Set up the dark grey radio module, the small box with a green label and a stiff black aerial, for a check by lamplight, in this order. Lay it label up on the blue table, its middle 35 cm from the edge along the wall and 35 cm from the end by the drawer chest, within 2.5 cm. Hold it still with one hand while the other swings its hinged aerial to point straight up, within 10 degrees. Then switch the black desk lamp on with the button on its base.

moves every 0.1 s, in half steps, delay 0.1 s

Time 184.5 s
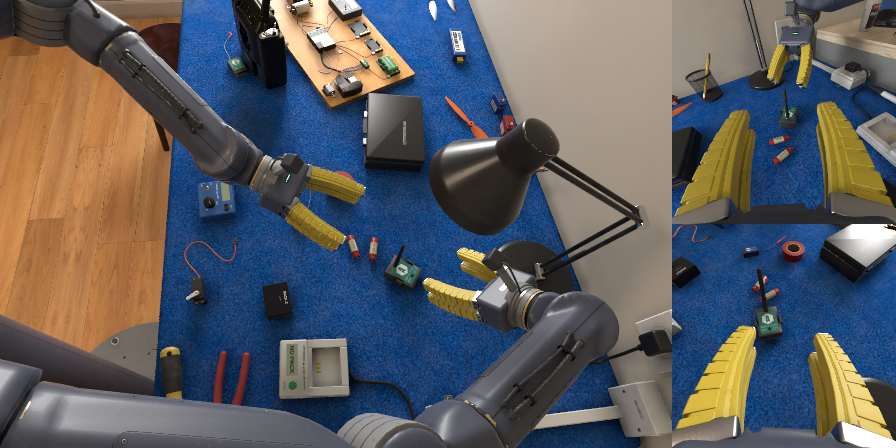C562 R561681322449564558577503564071e520620246 L514665341590529467466500406081e395609400

R536494491503540505500
R538494491501540504500
R538494491501540506500
R538494493503540507500
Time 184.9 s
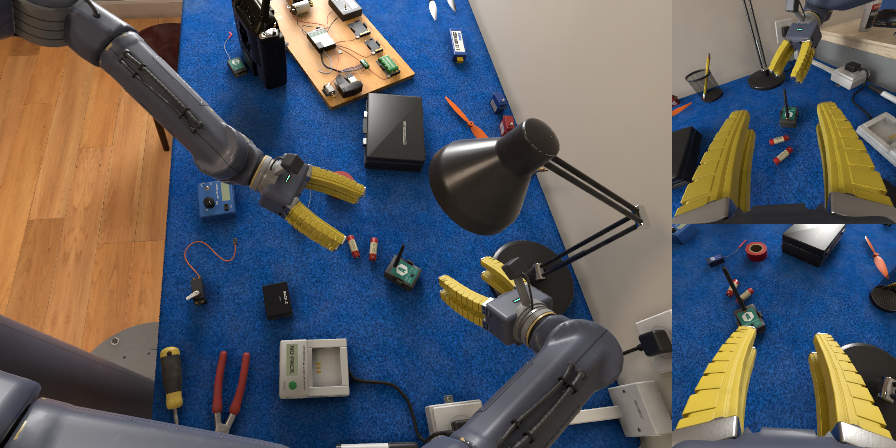C562 R569680320466562571592506540071e518621236 L514665341590529467466500406081e395609400

R538494491503540505500
R538494491501538504500
R538494491501538504500
R538494493501540504500
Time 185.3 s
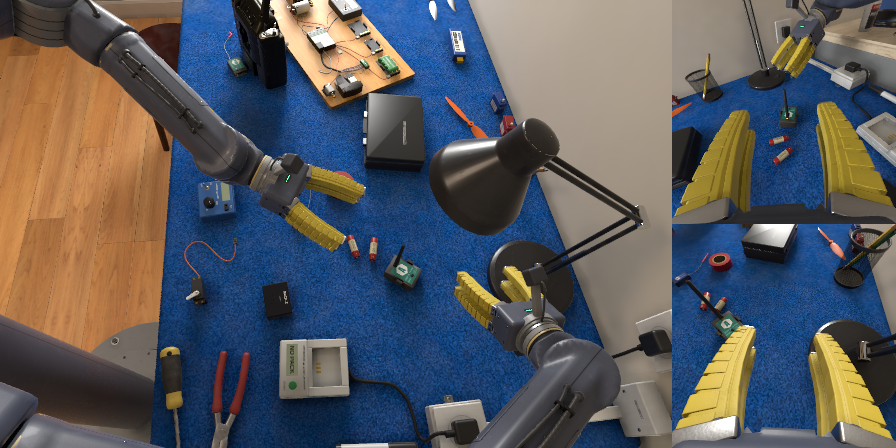C562 R577679318484560578599509513071e517620228 L514665341590529467466500406081e395609400

R538494491501540504500
R539494489501540504500
R536494491503538507500
R536494491503538505500
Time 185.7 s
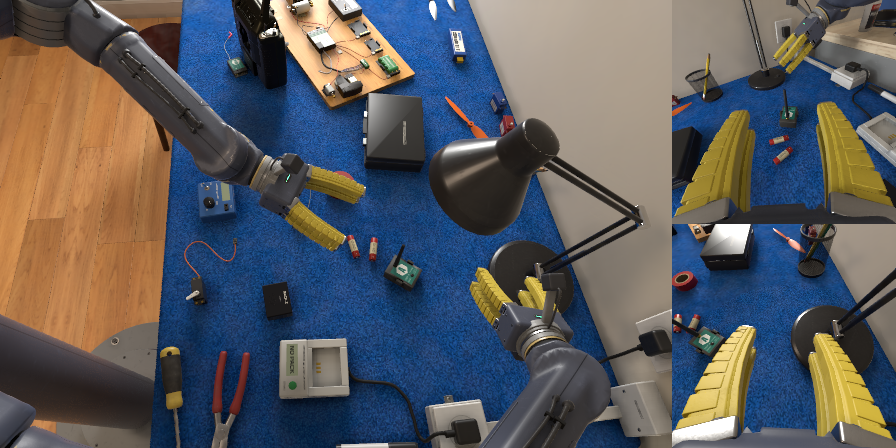C562 R585678317504559581598513486071e516618221 L514665341590529467466500406081e395609400

R532496492501534504500
R525496495500526502500
R517496497500518502500
R509498498
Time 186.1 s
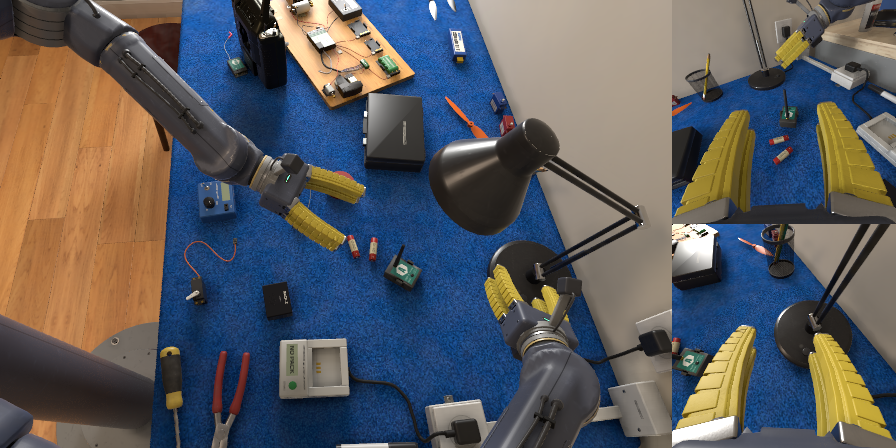C562 R591677315519559579592516465071e516615217 L514665341590529467466500406081e395609400

hold
hold
hold
R499506506
R500512512
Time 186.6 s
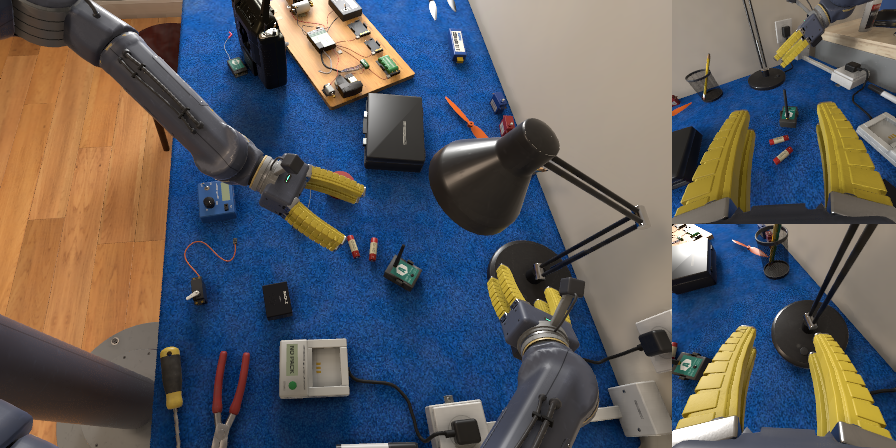C562 R591676315521559578592516463071e516614217 L514665341590529467466500406081e395609400

R499522524
R500528531
R498536530
R501536527
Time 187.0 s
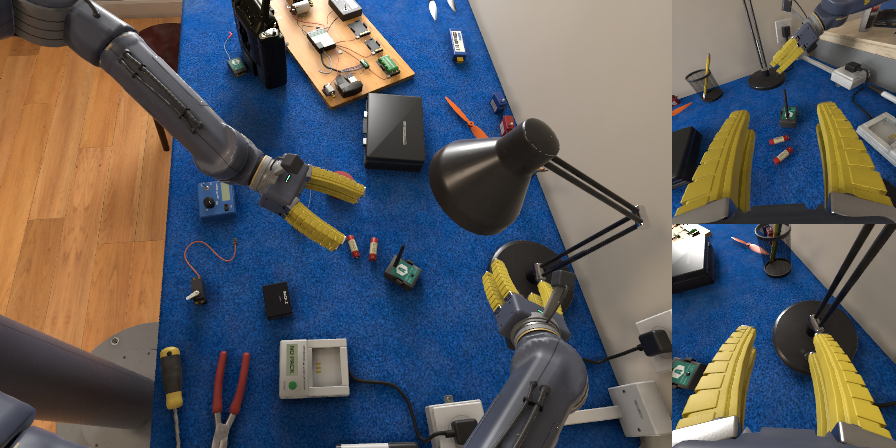C562 R591681320521559578592516463071e516618221 L514665341590529467466500406081e395609399

R500534518
R500530510
R500522502
R500516500
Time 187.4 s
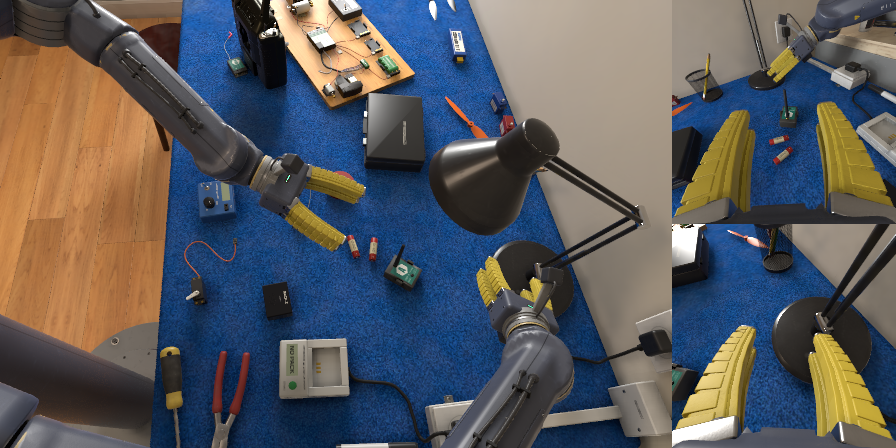C562 R591688323521559578592517463071e515623227 L514665341590529467466500406081e395609399

R500510498
R500508500
R500506500
hold
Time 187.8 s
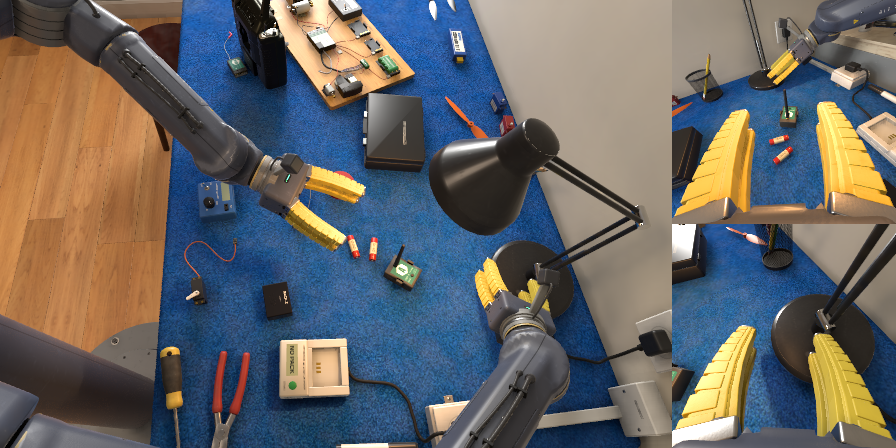C562 R591689323521559578592516463070e514625228 L514665341590529467466500406081e395609400

hold
R500498498
R499490496
R498476491
R496462487
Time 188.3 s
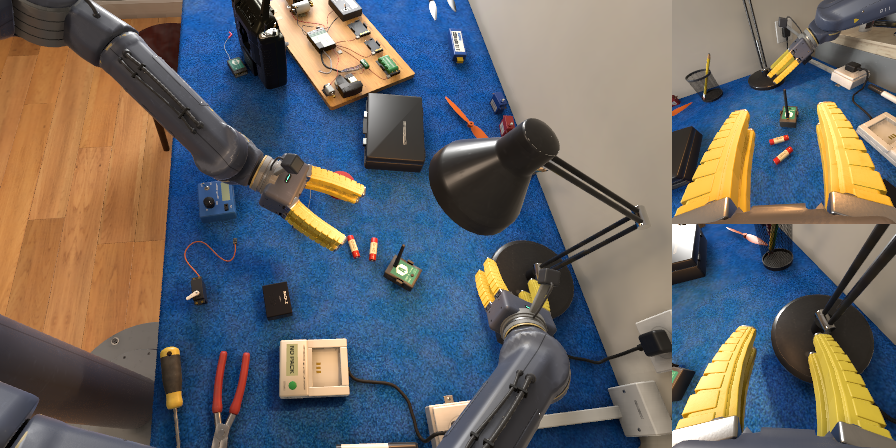C562 R591689323521559578592516463071e515624227 L514665341590529467466500406081e395609400

R493448476
R487442463
R478440447
R472442437
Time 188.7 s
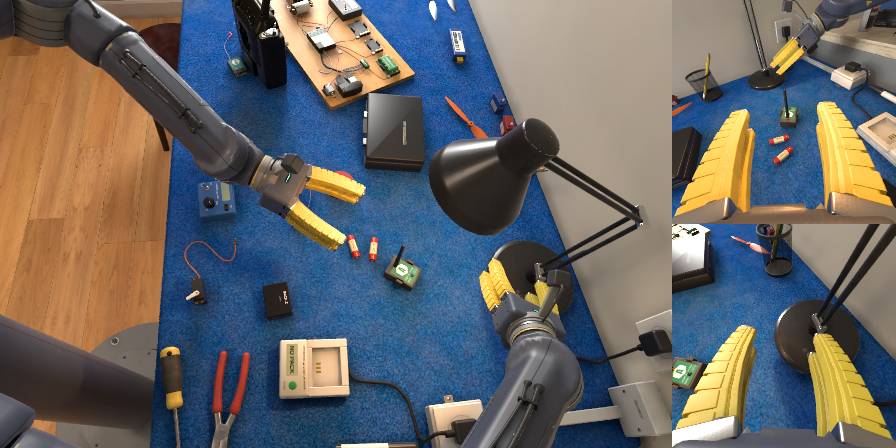C562 R590679318521559578591516463071e516616219 L514665341590529467466500406081e395609400

R466446436
R465452442
R472466458
R481478472
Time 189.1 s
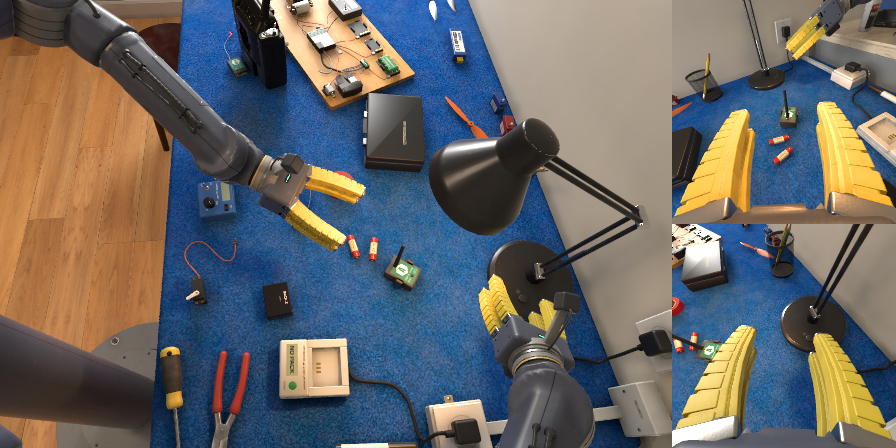C562 R583668306522559578591516463071e514600203 L514665341590529467466500406081e395609400

R490490488
hold
hold
L500500500
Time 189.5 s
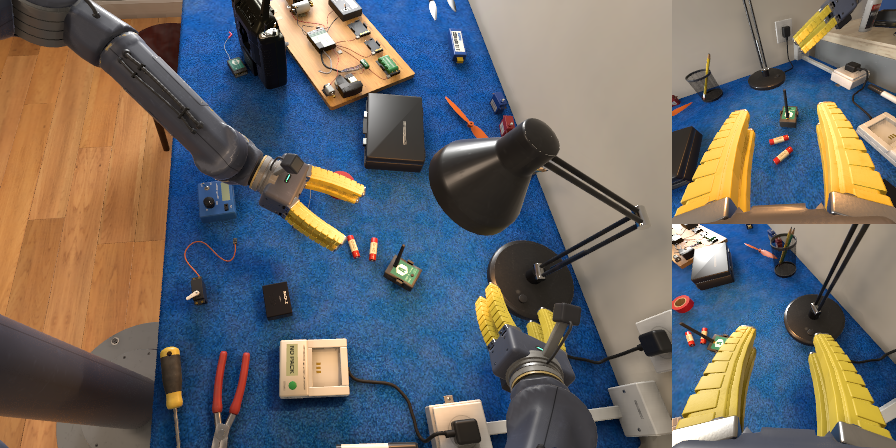C562 R580665302521559578591516463071e513594199 L514665341590529467466500406081e395609400

hold
hold
hold
hold
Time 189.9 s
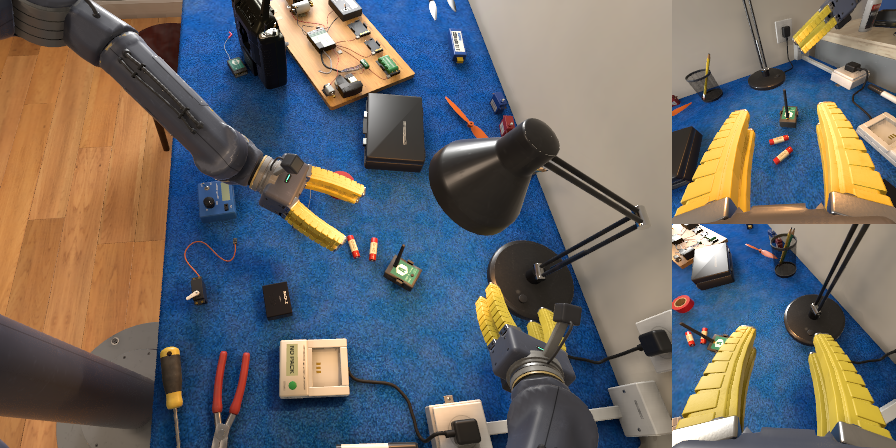C562 R580665302521559578592516463071e513594200 L514665341590529467466500406081e395609400

hold
hold
hold
hold
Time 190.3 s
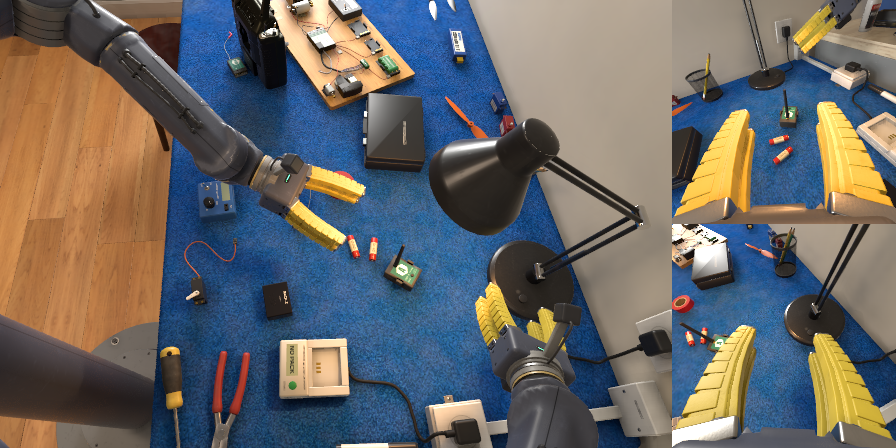C562 R580665302521559578592516463071e513594200 L514665341590529467466500406081e395609400

done
